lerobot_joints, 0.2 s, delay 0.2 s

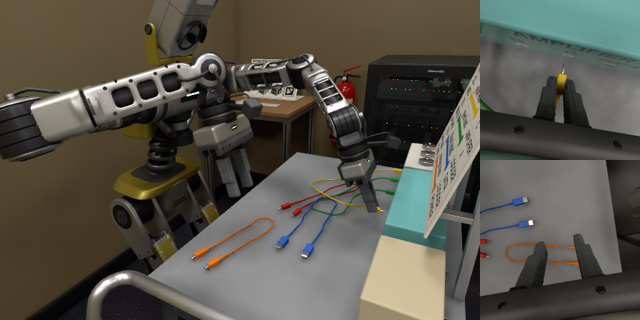R joints 103 67 -85 122 89 -92 55, 414 -262 1028, 29 0 -96, 0 -100 0, 36. L joints 100 4 -116 63 89 -60 63, 607 13 901, 40 0 -92, 0 -100 0, 11. Torso joints 379. Base. Camera 701 -727 1292, -49 79 -37, 86 51 -3
{"right_j1.pos": 103.2, "right_j2.pos": 66.7, "right_j3.pos": -85.2, "right_j4.pos": 121.9, "right_j5.pos": 89.4, "right_j6.pos": -91.6, "right_j7.pos": 55.0, "right_grip.pos": 33, "left_j1.pos": 99.6, "left_j2.pos": 3.8, "left_j3.pos": -116.2, "left_j4.pos": 63.0, "left_j5.pos": 89.2, "left_j6.pos": -59.9, "left_j7.pos": 62.6, "left_grip.pos": 10, "t1.pos": 378.9, "forward.pos": 0.0, "left.pos": 0.0, "turn_left.pos": 0.0}

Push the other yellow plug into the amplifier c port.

{"right_j1.pos": 103.2, "right_j2.pos": 66.7, "right_j3.pos": -85.2, "right_j4.pos": 121.9, "right_j5.pos": 89.4, "right_j6.pos": -91.6, "right_j7.pos": 55.0, "right_grip.pos": 33, "left_j1.pos": 99.0, "left_j2.pos": 3.0, "left_j3.pos": -115.8, "left_j4.pos": 61.0, "left_j5.pos": 89.5, "left_j6.pos": -60.1, "left_j7.pos": 61.4, "left_grip.pos": 0, "t1.pos": 378.9, "forward.pos": -0.1, "left.pos": 0.0, "turn_left.pos": 0.0}
